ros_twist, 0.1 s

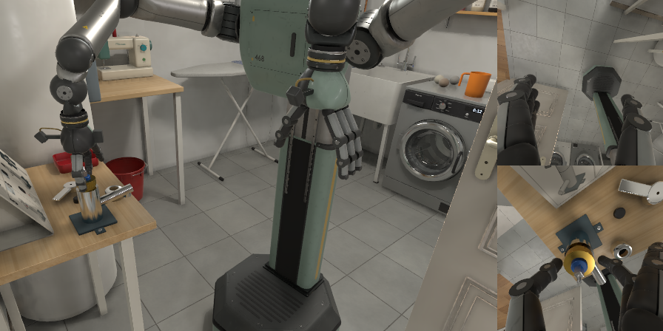R 620 -208 132, 0 0 -100, -58 -82 0, 55, tips 0 -37 145, 23 101 131, 0 35 147, -23 100 131. L 422 332 332, 0 0 -100, 0 -100 0, 126, tips 0 76 145, 23 -74 147, 0 -74 147, -23 -74 147. Base. Camera 913 622 573, -67 -60 -44, -68 73 5

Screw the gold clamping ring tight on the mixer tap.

right_twist: {linear: {x: 0.005, y: 0.003, z: -0.006}, angular: {x: 0.01, y: -0.01, z: 2.06}}
right_gripper: {position: 0.056}
right_thumb: {thumb_x: 0.000, thumb_y: 0.000, thumb_z: 0.000}
right_index: {index_x: 0.000, index_y: 0.000, index_z: 0.000}
right_middle: {middle_x: 0.000, middle_y: 0.000, middle_z: 0.000}
right_ring: {ring_x: 0.000, ring_y: 0.000, ring_z: 0.000}
left_twist: {linear: {x: 0.000, y: 0.000, z: 0.000}, angular: {x: 0.00, y: 0.00, z: 0.00}}
left_gripper: {position: 0.126}
left_thumb: {thumb_x: 0.000, thumb_y: 0.000, thumb_z: 0.000}
left_index: {index_x: 0.000, index_y: 0.000, index_z: 0.000}
left_middle: {middle_x: 0.000, middle_y: 0.000, middle_z: 0.000}
left_ring: {ring_x: 0.000, ring_y: 0.000, ring_z: 0.000}
cmd_vel: {linear: {x: 0.000, y: 0.000}, angular: {z: 0.00}}
